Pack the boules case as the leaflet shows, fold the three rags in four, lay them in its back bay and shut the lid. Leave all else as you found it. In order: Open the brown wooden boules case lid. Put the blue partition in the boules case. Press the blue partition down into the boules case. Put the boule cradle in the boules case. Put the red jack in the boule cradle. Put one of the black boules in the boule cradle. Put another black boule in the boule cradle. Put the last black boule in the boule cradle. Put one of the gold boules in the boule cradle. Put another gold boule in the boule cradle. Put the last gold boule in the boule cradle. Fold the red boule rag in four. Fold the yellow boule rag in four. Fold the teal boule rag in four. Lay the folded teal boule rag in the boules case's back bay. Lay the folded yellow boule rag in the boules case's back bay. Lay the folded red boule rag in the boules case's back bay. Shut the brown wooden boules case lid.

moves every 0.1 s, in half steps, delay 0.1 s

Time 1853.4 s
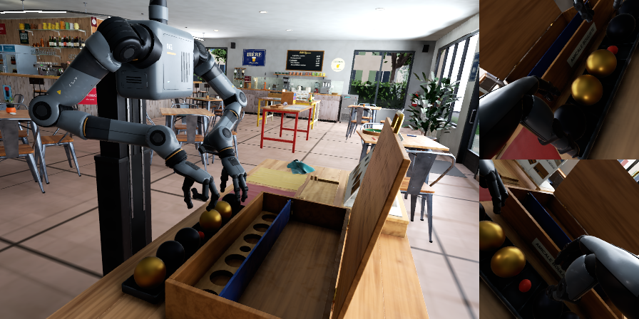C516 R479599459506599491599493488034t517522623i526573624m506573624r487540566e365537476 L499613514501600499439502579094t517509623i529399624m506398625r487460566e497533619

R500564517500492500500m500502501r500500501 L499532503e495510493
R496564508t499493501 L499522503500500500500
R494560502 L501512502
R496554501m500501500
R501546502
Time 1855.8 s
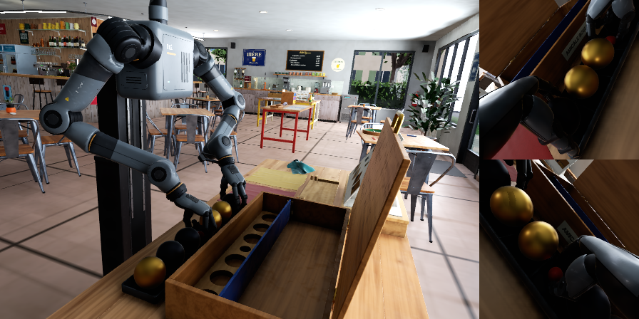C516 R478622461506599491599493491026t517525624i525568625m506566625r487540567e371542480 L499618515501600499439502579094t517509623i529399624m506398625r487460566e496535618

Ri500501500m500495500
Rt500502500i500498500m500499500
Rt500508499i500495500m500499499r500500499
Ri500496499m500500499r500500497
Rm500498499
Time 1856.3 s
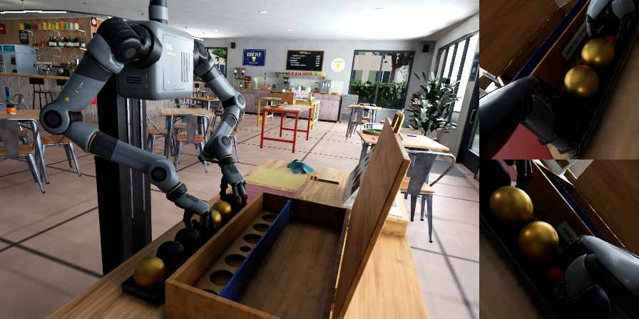C516 R478622461506599491599493491024t516525624i525567625m506564625r487540566e371542480 L499618515501600499439502579094t517509623i529399624m506398625r487460566e496535618

Ri500496499r500500497
R500494500t501508498m500497499r500500497 Lt500493500i499506500m500505500
R500482500i500495499m500496499r500500497
R500466500r500500497 Li499505500m500505500
R498452501i500494499r500500497 Lt499495500i499506500m500505500
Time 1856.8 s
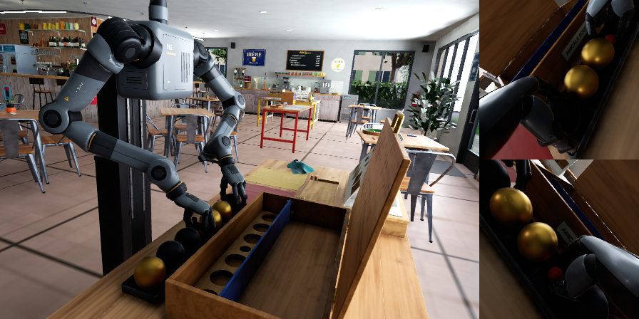C516 R478619461506599491599493491023t516526624i525567625m506564625r487540561e369541479 L499618515501600499439502579083t517502623i528405625m506402625r487460566e496535618

R501442502 Lt499493500i499506500m500505500
R504436499 Lt500493500i499506500m500505500
R509440497501506502500r500501499 Lt500494500i499506500m500505500
R511454496503518501500 Lt500500501i500501500m500505500
R513470495502526499500 Lm500505500
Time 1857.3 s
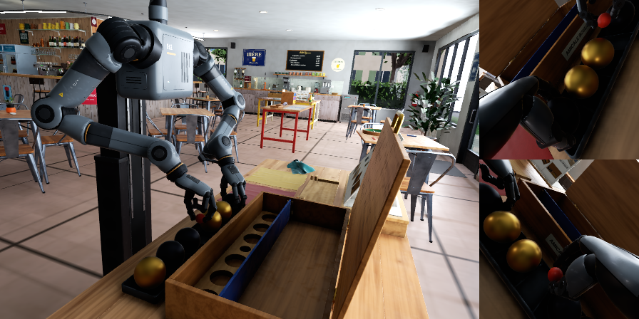C516 R479604461505599491599494488023t516526624i525567625m506563625r487541558e367539480 L499618515501600499439502579070t517496623i527411624m506409625r487460566e496535618

R511482496502530499500r500501499 Lt501492501i500504501m500502500
R513488495502530499500e523516551 Lt501475498i499511500m500508499r500500498
R512488493503532501500e522514532 Lt502461494i499518499m500515498r500500497
R512490493503530501500e519512518 Lt503459492i498521498m500518497
R512490493502530499500t502509498e519512512 Lm500519496r500500497
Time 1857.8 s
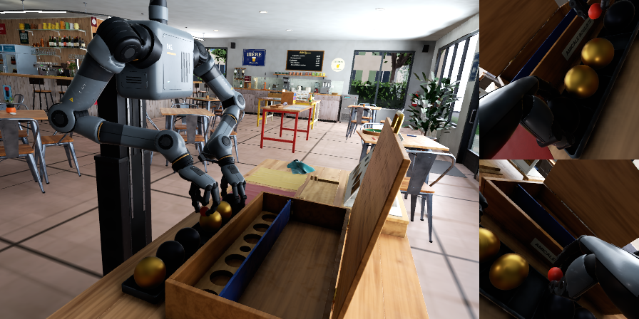C516 R482599459503600493592494461023t516526624i525567625m506563625r487542557e372543491 L499618515501600499439501579066t516494624i527411625m506411625r487460564e496535618

R512490493500530500500t502510498r500501500e519512506 Lm500519497r500500497
R512490491500530500500e520514501
R514488491502530499500m500496498e521514499 Lr500500497
R512488493502530499500t501510498i499494498r500500499e524516496
R513488495502530499500t501511498e524516491
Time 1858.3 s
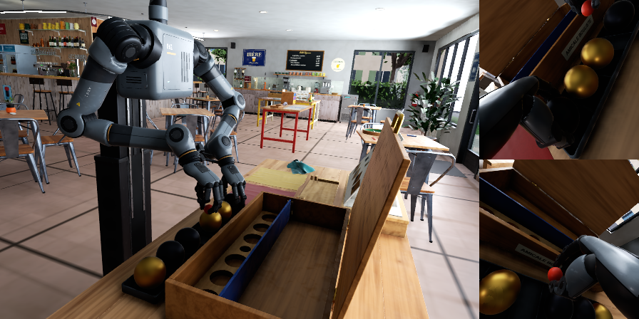C516 R485596457502600493577494437022t517526624i525567625m506563624r486543557e378547491 L499618515501600499439501579066t516494624i527412625m506411624r487460560e496535618

R514490493503530501500i499493498e528518488 Lr500499498
R516490492503530501500e531518487
R514490493502530499500e532516484
R514490493502530499500e532516482 Lt505460493r500499499
R512490493502530499500e534516481
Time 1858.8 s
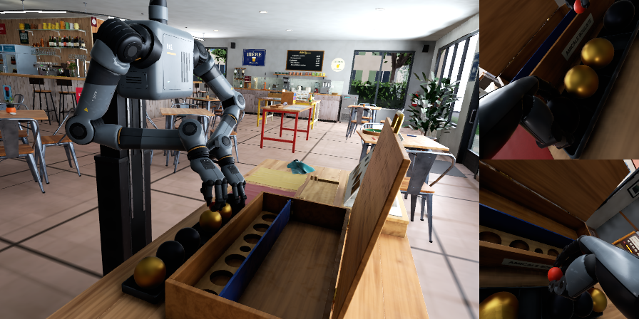C516 R489594455500600495556496417022t517526624i525567625m506563624r486543556e386551487 L499618515501600499439501579066t516494624i527412625m506411624r487459557e496535618

R512488493503530501500e534514483
R512488493503530501500e538514482
R514488493503530501500e540514481
R514490493501530502500e542514481
R516492492500530500500e542512481
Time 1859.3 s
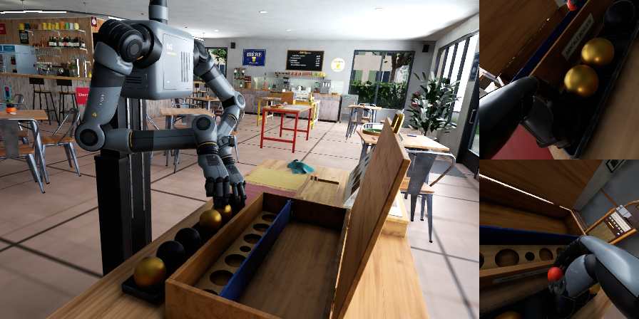C516 R492591453499600498531498405022t517526624i525567625m506563624r486543556e396555482 L499618515501600499439501579066t516494624i527412625m506411624r487458557e496535618

R518494491502530499500e544512480
R521498488503530501500e549510478
R526502484501530502500e553508477
R529508481500530500500e556506484
R532512482500530500500e557506499
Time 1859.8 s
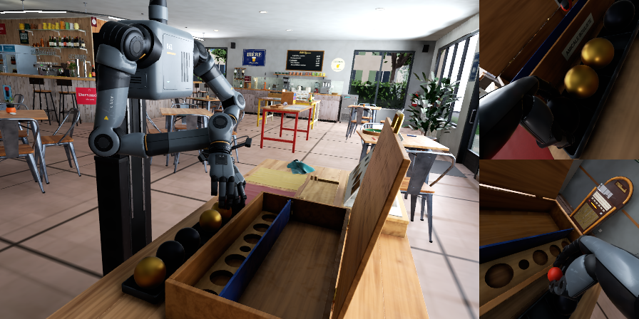C516 R498590450499600499503499400022t517526624i525567625m506563624r486543556e409557477 L499618515501600499439501579066t516494624i527412625m506411624r487458557e496535618

R534512483500530500500
R536512483500530500500
R538512482500530500500
R538512482500530500500
R532518482500528500500
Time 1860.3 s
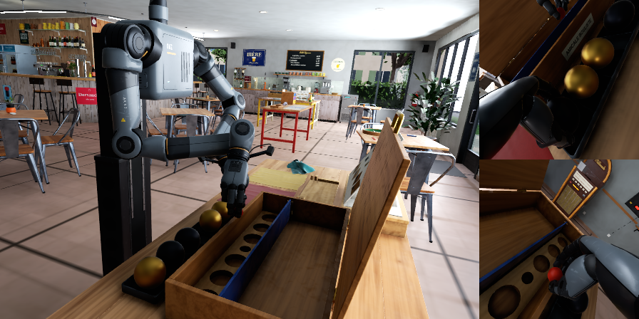C516 R507594445498600499475499403022t517526624i525567625m506563624r486543556e427558480 L499618515501600499439501579066t516494624i527412625m506411624r487458557e496535618

R522528486500524500500
R514542491500518500500
R509552495499508498500
R503556497
R499554498
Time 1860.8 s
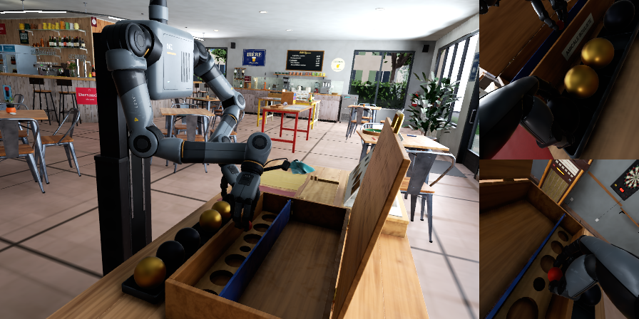C516 R512604443498600500459499409022t517526624i525567625m506563624r486543556e433557481 L499618515501600499439501579066t516494624i527412625m506411624r487458557e496535618

R500548500500500500500
R501540502
R501532502
R501524502
R502516499
